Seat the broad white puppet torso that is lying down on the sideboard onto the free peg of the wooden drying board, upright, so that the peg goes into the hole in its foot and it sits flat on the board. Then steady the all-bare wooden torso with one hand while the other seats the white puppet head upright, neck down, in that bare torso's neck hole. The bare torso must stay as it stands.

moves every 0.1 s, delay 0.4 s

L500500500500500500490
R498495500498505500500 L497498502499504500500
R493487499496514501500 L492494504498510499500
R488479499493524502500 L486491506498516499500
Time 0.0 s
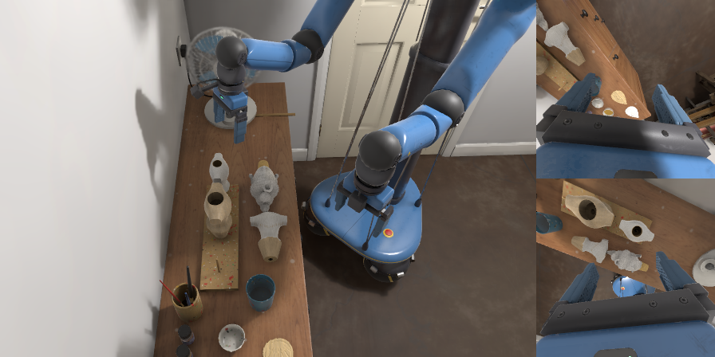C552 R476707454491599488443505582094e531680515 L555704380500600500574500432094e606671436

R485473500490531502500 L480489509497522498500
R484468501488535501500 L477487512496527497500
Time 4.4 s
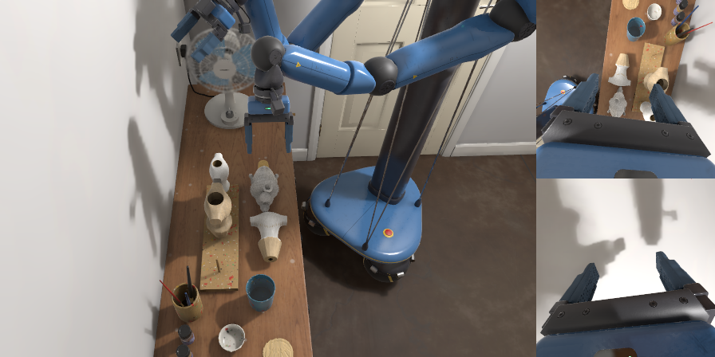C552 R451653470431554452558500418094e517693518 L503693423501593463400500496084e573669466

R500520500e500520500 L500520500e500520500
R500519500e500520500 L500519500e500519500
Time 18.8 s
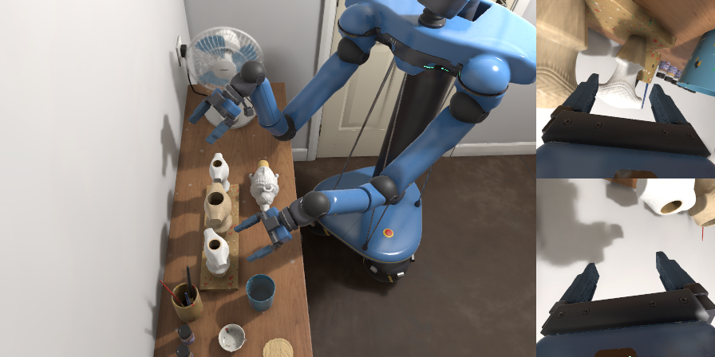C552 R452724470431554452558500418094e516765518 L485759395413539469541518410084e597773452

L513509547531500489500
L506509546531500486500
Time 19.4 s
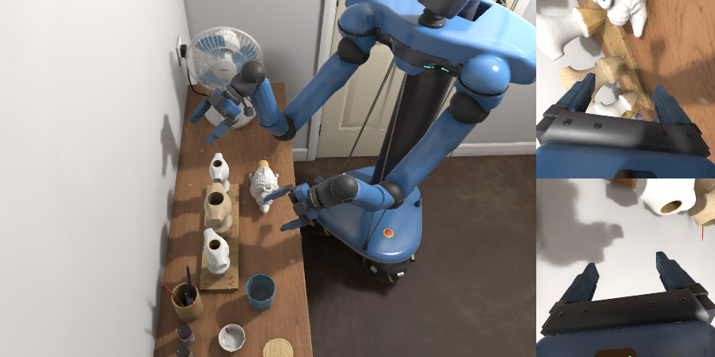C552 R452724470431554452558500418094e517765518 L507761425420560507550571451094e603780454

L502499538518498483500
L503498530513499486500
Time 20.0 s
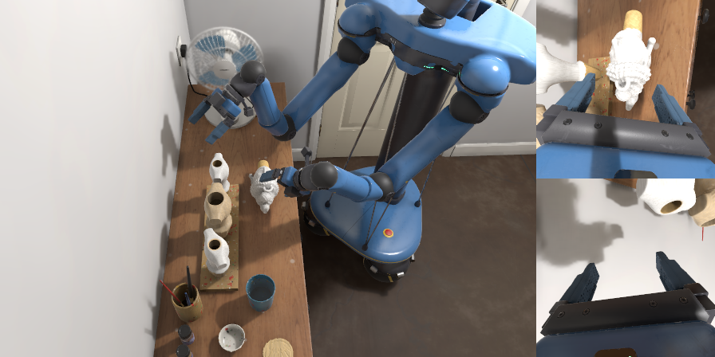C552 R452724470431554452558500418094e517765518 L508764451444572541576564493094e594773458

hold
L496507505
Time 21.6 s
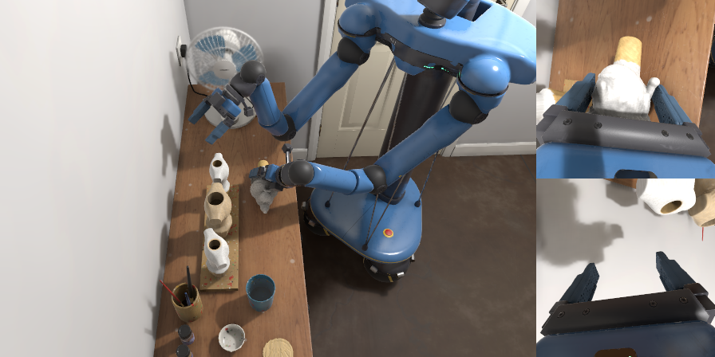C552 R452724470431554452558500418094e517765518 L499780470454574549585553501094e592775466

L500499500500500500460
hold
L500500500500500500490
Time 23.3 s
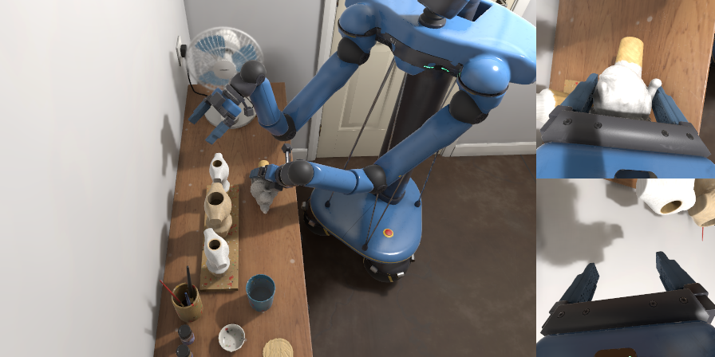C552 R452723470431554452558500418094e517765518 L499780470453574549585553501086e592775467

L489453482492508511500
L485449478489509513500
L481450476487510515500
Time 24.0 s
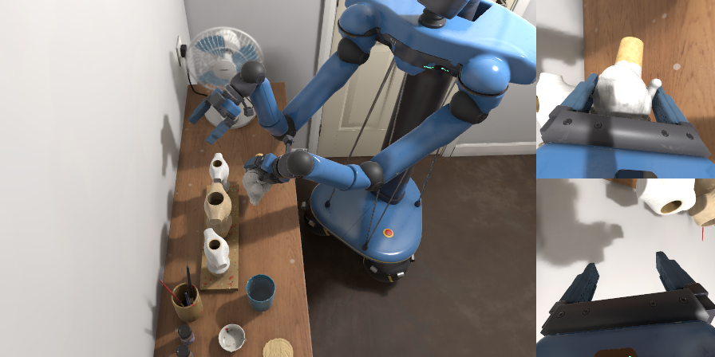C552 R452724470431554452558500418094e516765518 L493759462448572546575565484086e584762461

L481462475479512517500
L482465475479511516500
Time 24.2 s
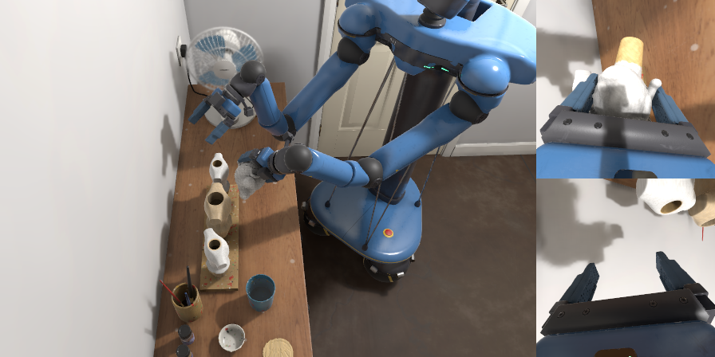C552 R452724470431554452558500418094e517765518 L489748456443570543564571470086e581754457

L483468475478511515500
R501500498 L485471476477511514500
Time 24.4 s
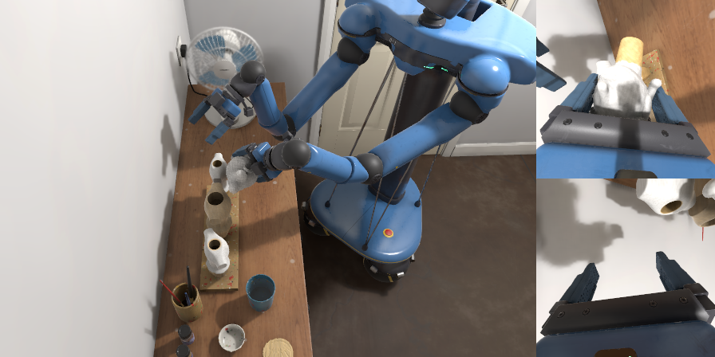C552 R452724470431554452558500418094e517765518 L484739450438568539551573454086e579746455

R504503489499501499500 L486476477476511514500
R508506477499502499500 L486479476476510513500
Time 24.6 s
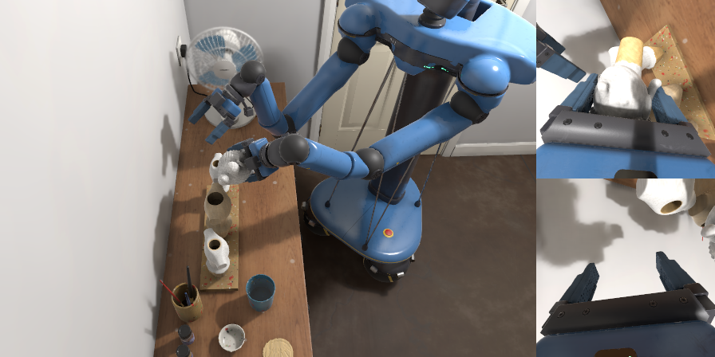C552 R452724470431554452558500418094e517765518 L480730445433566535537570438086e577738453

R516509466499503499500 L487485475476509512500
R524511461499504499500 L488490476476509510500
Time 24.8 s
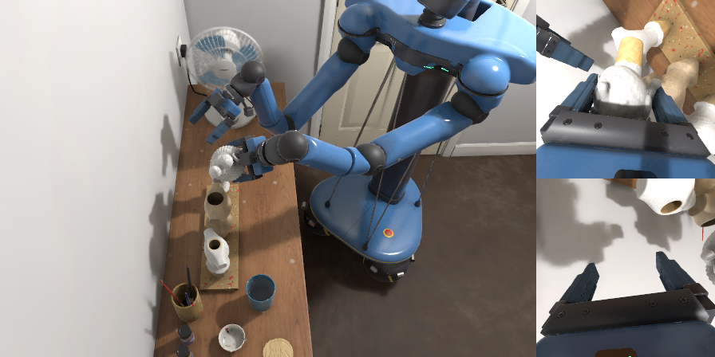C552 R452724470431554452558500418094e517765518 L476723439429564530523562425086e577731451

R533512462499504501500 L488499480478508508500
R539512466500503502500 L489506484481507507500
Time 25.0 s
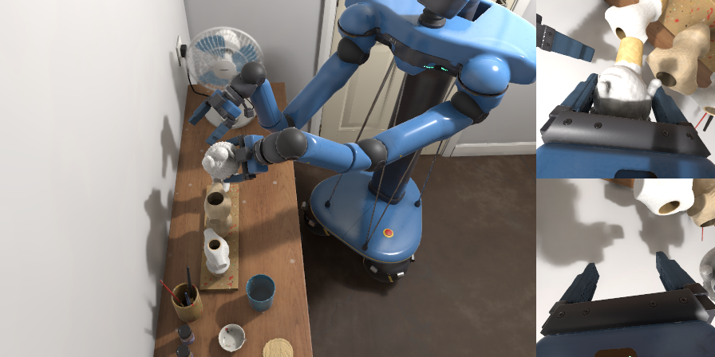C552 R452724468432555452557499418094e517765517 L472718434425561525510548413086e576726450

R544513473500503503500 L492513489486504505500
R548513479499503504500 L495515493491502503500
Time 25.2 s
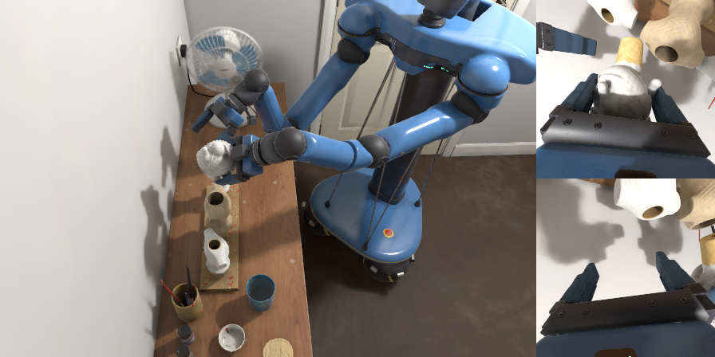C552 R455726461431555453555498417094e521766512 L469714429421558520500532405086e576721449

R550514486499504504500 L497510498
R548517491499504505500
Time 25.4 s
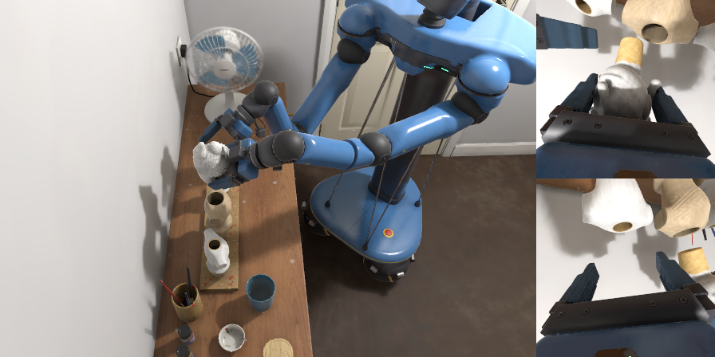C552 R462729452429554455553498415094e528768507 L467714424419557516492515402086e577718448

R532524488499504505500
R513530482498504505500
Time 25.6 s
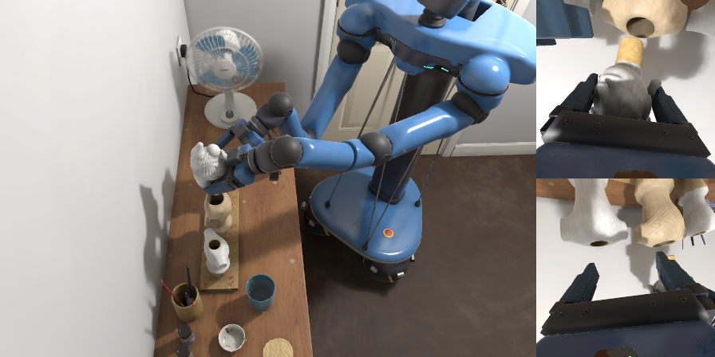C552 R472732446427553456551499414094e536771504 L465717421418555512488504401086e577719448

R495529479498502503500
R484524479
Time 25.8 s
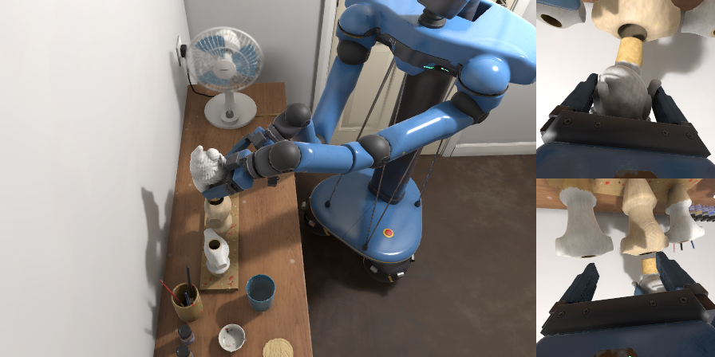C552 R483735442424550458548500412094e546775502 L464719420417555511487500401086e577720448

R482517484
R486511489499499500500
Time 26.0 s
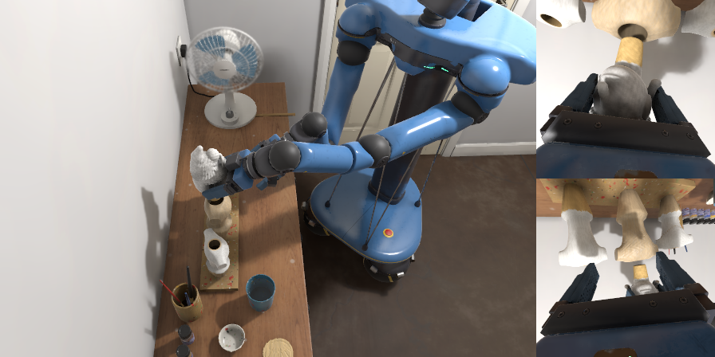C552 R491740440421547460546501411094e553780504 L464719420417555511487500401086e577720448

R493504495
R498501499
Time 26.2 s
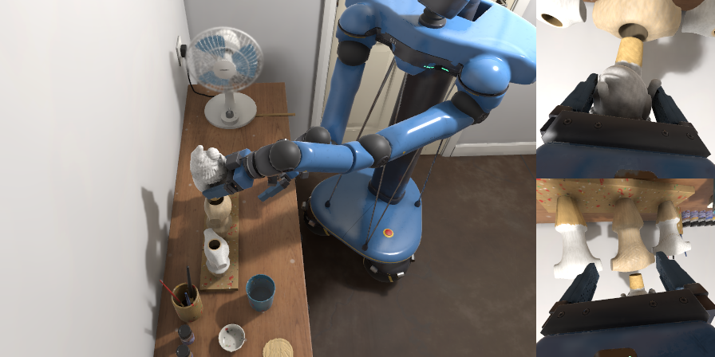C552 R490747435419544461544501410094e556783506 L464719420417555511487500401086e577720449

hold
hold
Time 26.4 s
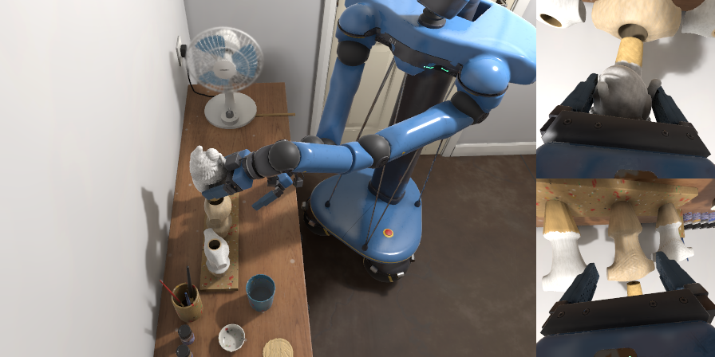C552 R486751431419544461544501410094e554783506 L464720420417555511487500401086e577720448

hold
hold
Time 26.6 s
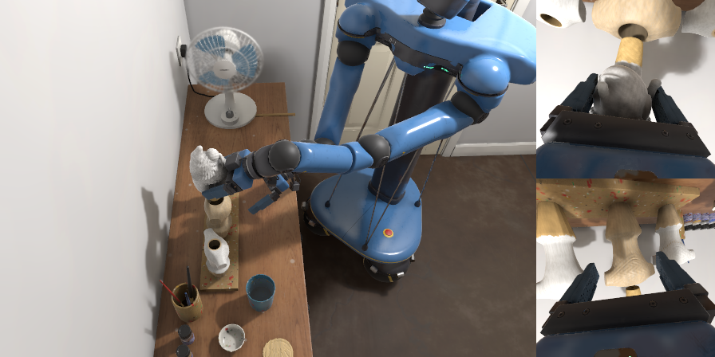C552 R484753430419544460544500410094e554783506 L464719420417555511487500401086e577720448

R501498501
L501498501
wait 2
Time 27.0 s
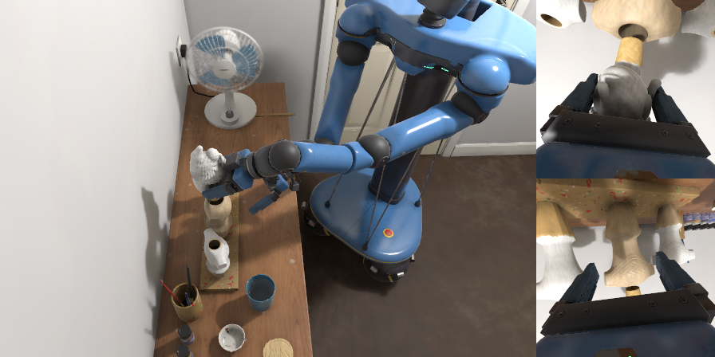C552 R484753430419544460545500410094e554783506 L464719420417555511487500401086e577720448

hold
R494503497500500500496
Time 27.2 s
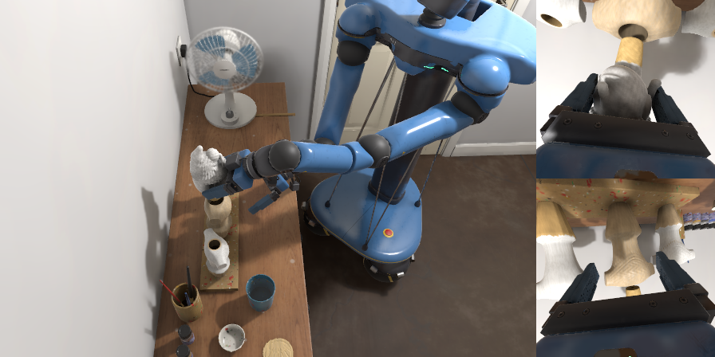C552 R484753430419544460544500410094e554783506 L464719420417555511487500401086e577720448

R486507494
R479512491
R475514488500500500496
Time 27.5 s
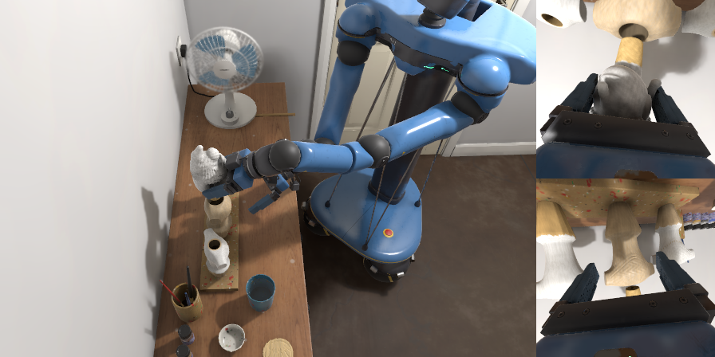C552 R484753430419544460545500410094e554783506 L464719421417555511487500401086e577720449

R474513488
R476512488
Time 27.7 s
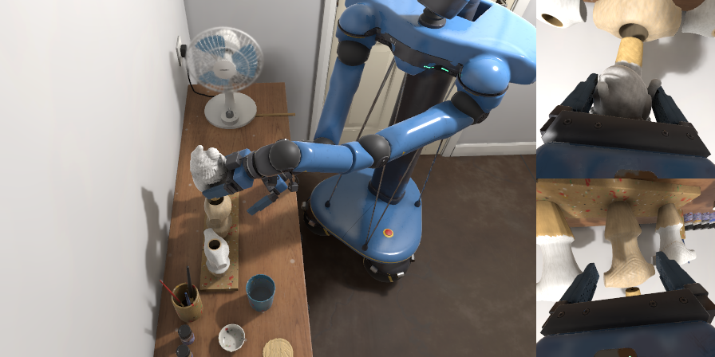C552 R482754429419544460544500410094e553782506 L464719421417555511487500401086e577721449

R480510491
R485508493
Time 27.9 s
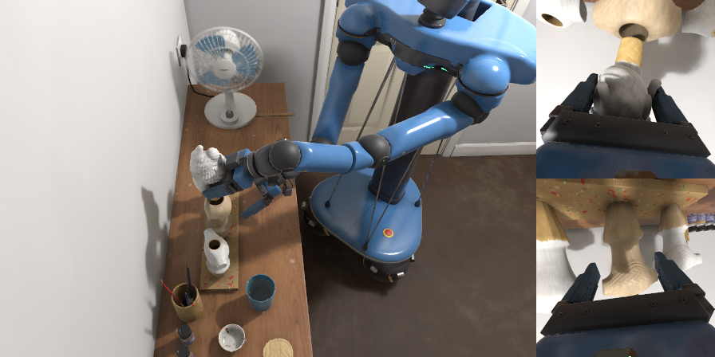C552 R477757427419544460544500410086e551782506 L464719421417555511487500401086e577721449

R489506495
R492503496
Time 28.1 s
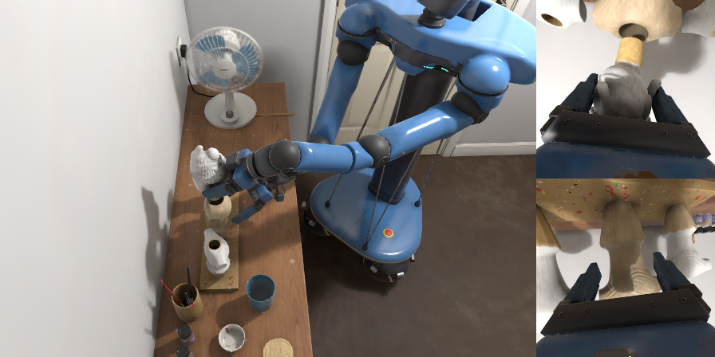C552 R471760424419544461544500410086e549780506 L464719421417555511487500401086e577721449

R496501498
hold
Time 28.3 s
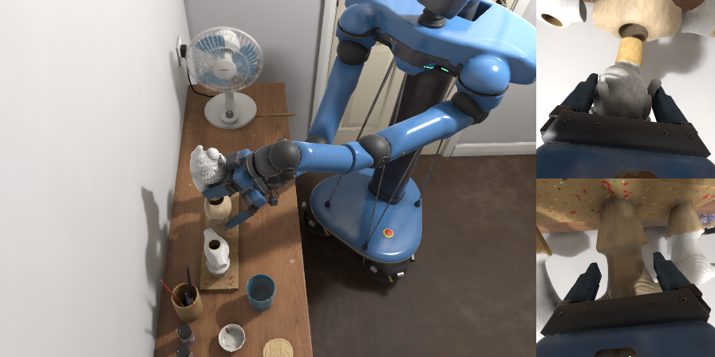C552 R467762422419544460544500410086e547778505 L464719421417555511487500401086e577721449

hold
R501499500500500500496
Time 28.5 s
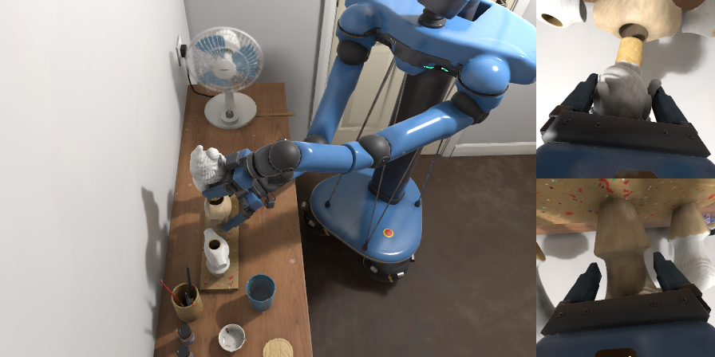C552 R465763421419544460544500410086e545778505 L464719421417555511487500401086e577721449

hold
hold
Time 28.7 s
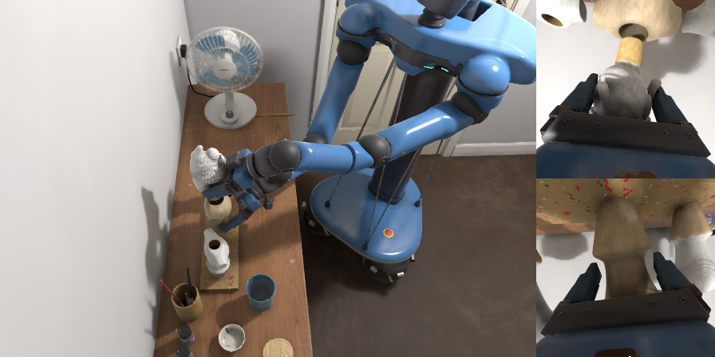C552 R464764420419544460544500410086e545777505 L464719421417555511487500401086e577721449

hold
R500499501500500500505
R500499501500500500505
R500500500500500500505
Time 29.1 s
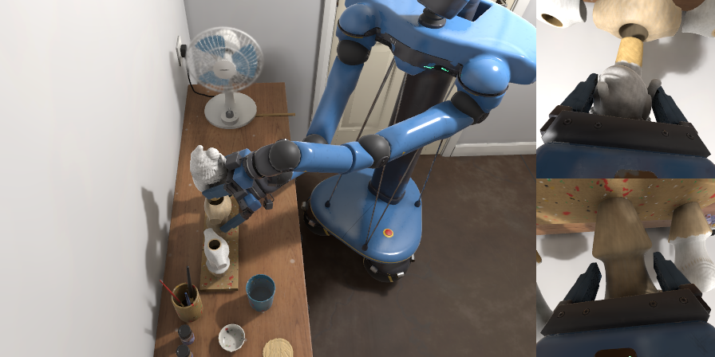C552 R464764420419544460544500410086e545777505 L464719421417555511487500401086e577721449

R501500500500500500505
R501499500500500500505
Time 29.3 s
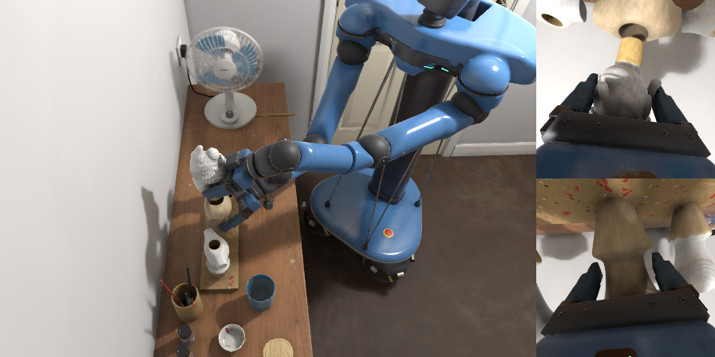C552 R464764420419544460544500410082e545777505 L464719421417555511487500401086e577720449

R501500500500500500505
R500500500500500500505
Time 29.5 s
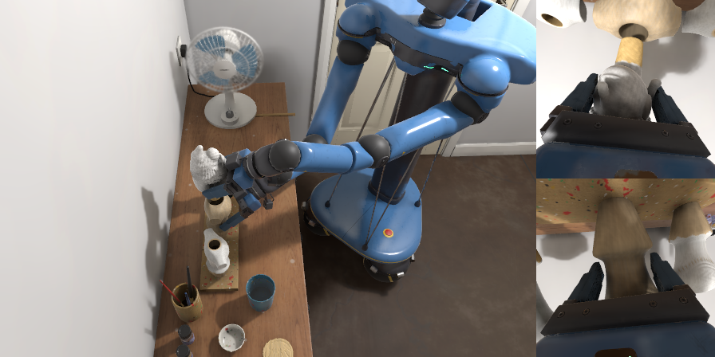C552 R464764420419544460544500410075e545777505 L464719421417555511487500401086e577720449

R500501500500500500505
hold
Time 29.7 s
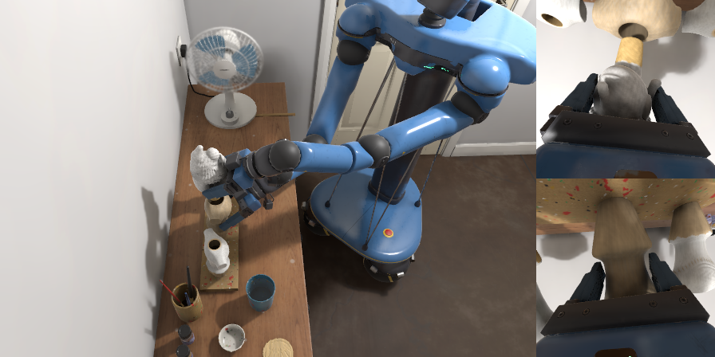C552 R464763420419544460544500410072e545777505 L464719421417555511487500401086e577720449

hold
L501500500
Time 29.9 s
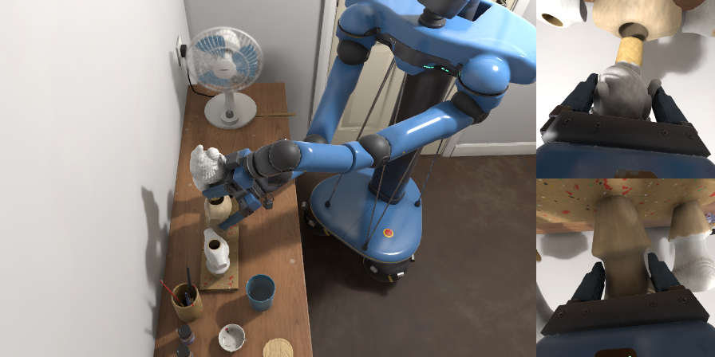C552 R464763420419543460544500410070e545777505 L464719421417555511487500401086e577720449

L501502500500500501500
L501504500
L501504500
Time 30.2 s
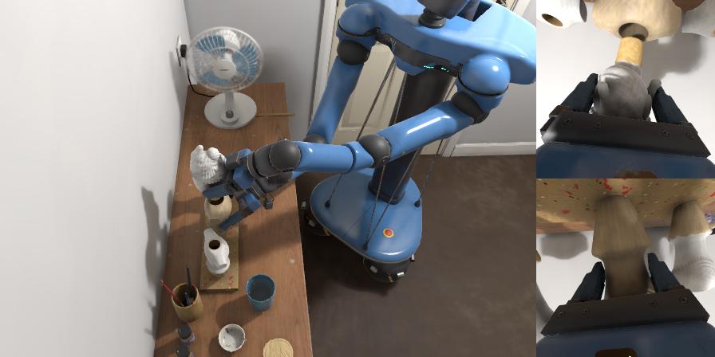C552 R464763420419543460544500410070e545777505 L464719421417555511487500401086e577721449

L501504500
L500504500500500501500
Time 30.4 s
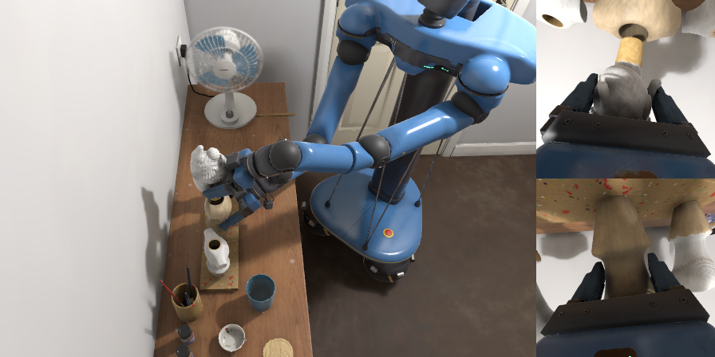C552 R464763420419543460544500410070e545777505 L464719421417555511487500401086e577721448

L500505500
L500505500
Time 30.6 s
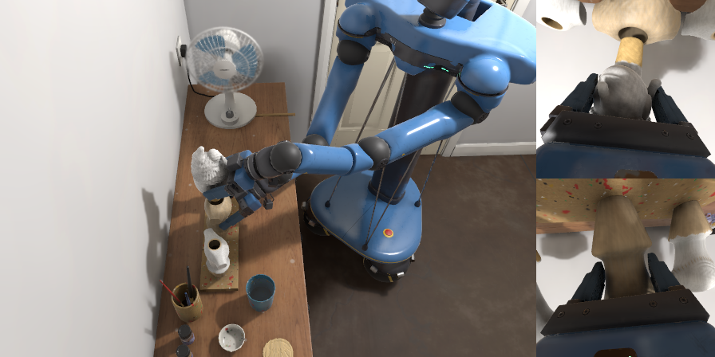C552 R464763420419543460544500410070e545777505 L464721421417554511487500401086e577723448

L500504500
L500504500
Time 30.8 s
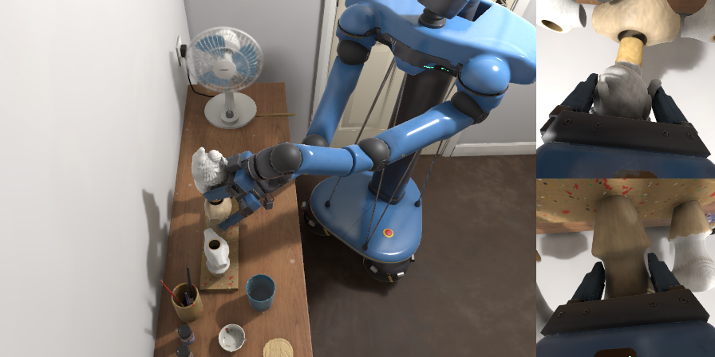C552 R464763420419543460544500410070e545777505 L465721421417554511487500401086e577724448

L501505500
L501505500
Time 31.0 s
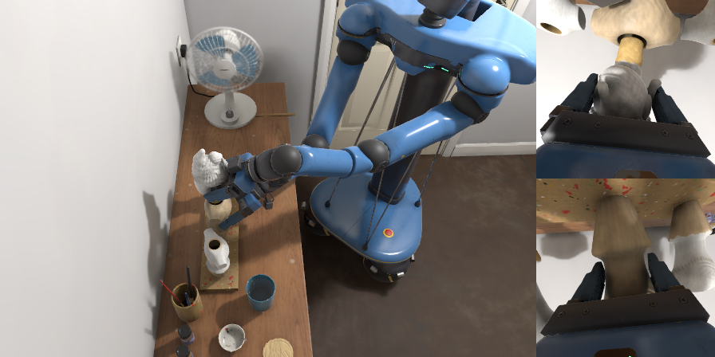C552 R464763420419543460544500410070e545777505 L464723421416554511487500401086e577725448

L500505500
L500505500
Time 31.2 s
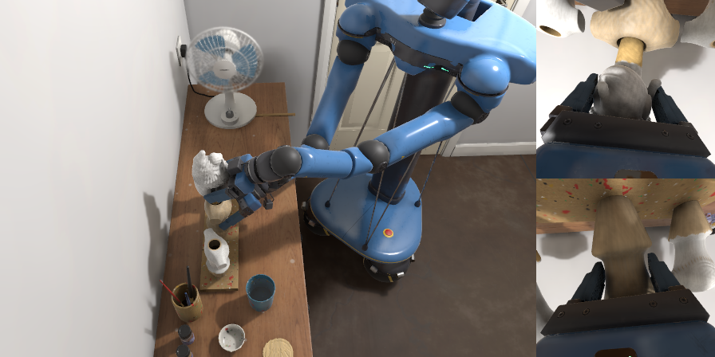C552 R464763420419543460544500410070e545777505 L464724421416554511487500401086e577726449

L500505500
L500504500
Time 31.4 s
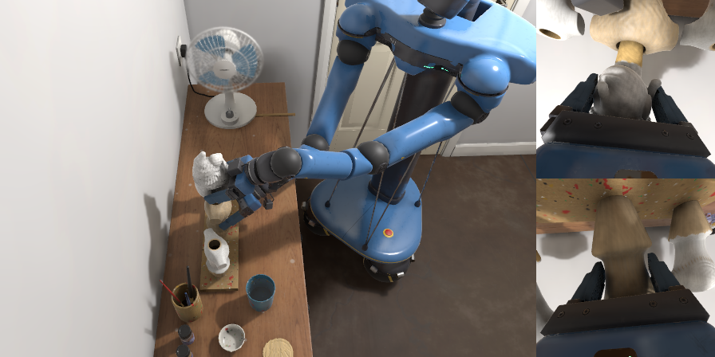C552 R464763420419543460544500410070e545777505 L465725421416554511487500401086e577727449

L500504500
L500505500
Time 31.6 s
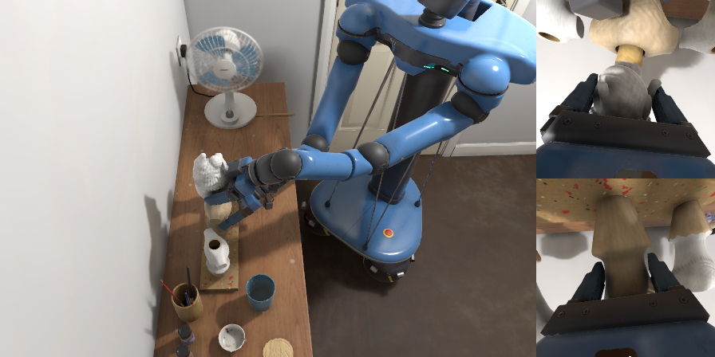C552 R464763420419543460544500410070e545777505 L465727420416554511487500401086e577728449

L500505500
L501504501
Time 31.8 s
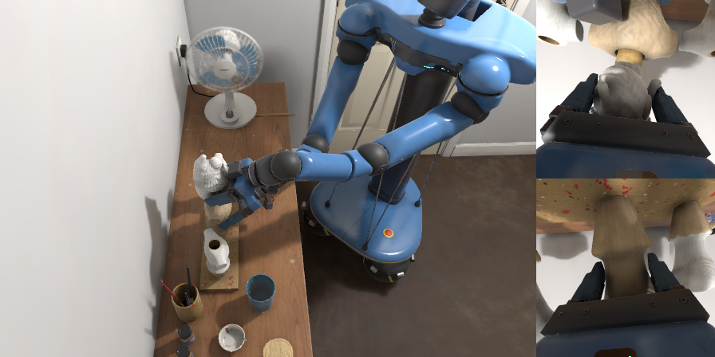C552 R464763420419543460544500410070e545777505 L464728420416554511487500401086e578729449

L501504501
L500505500
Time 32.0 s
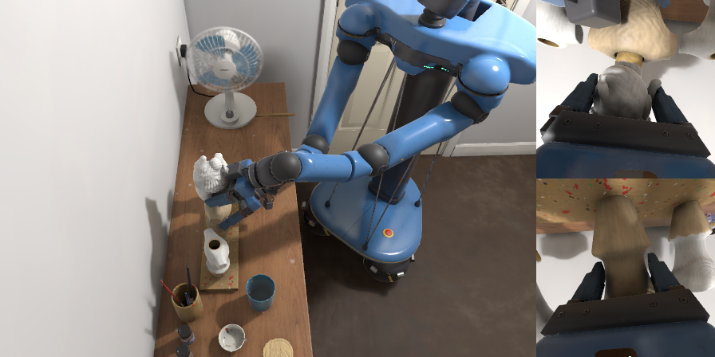C552 R464763420419543460544500410070e545777505 L464729420416554511487500401086e578730449

L500504500
hold
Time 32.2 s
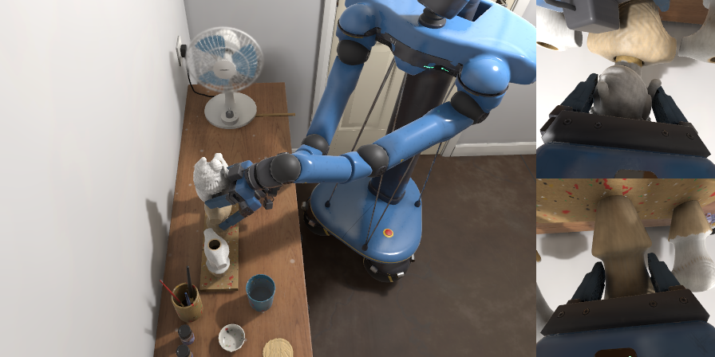C552 R464763420419543460544500410070e545777505 L464730420416554511487500401086e578731449

hold
hold
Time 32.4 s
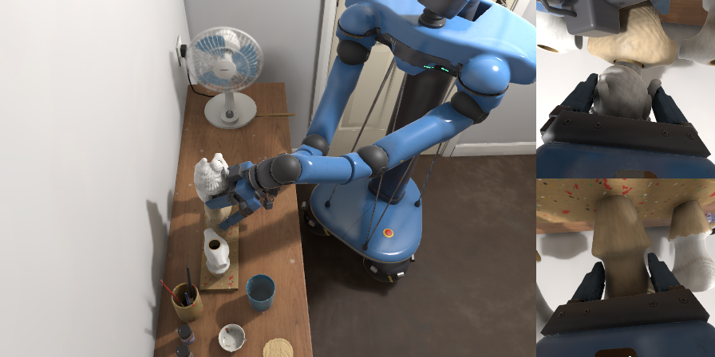C552 R464763420419543460544500410070e545777505 L465731421416554511487500401086e578732449

L500500500500500500500
hold
